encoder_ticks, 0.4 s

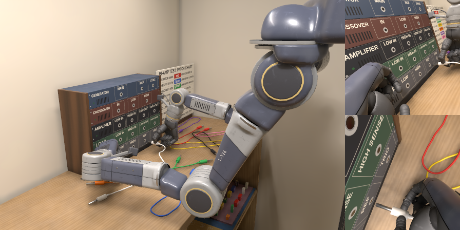R joints 11 37 -17 66 14 -84 110, 624 -167 851, 38 65 -66, 0 -71 -70, 2, tips 18 34 106, 19 57 108, 6 45 62, -10 43 55, -22 42 51. L joints 7 32 2 55 74 -67 -69, 612 67 887, 16 -63 -76, -61 54 -58, 11, tips 17 -28 107, 18 -66 108, 6 -43 74, -10 -40 66, -21 -39 59. Torso joints 614. Base. Camera 5 737 1311, 49 -83 -28, -86 -51 -1
2172,2471,1851,2802,2211,1093,3301,2,18,34,106,19,57,108,6,45,62,-10,43,55,-22,42,51,2124,2412,2067,2677,2894,1281,1266,11,17,-28,107,18,-66,108,6,-43,74,-10,-40,66,-21,-39,59,614,0,0,2048

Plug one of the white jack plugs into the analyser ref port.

2169,2491,1855,2771,2215,1104,3296,0,19,41,103,20,50,104,6,45,63,-11,43,56,-21,41,51,2124,2412,2067,2677,2894,1281,1266,11,17,-28,107,17,-66,108,6,-43,74,-10,-40,66,-21,-39,59,614,0,0,2048
